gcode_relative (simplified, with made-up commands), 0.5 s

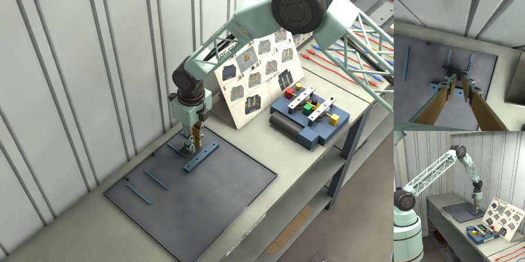R 869 205 823, 0 0 -100, 9 -100 0, 22. Base. Camera 122 929 2099, 46 -46 -76, -73 -69 -3

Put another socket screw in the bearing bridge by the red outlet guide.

G91 G1 X-0.2 Y0.5 Z-2.2
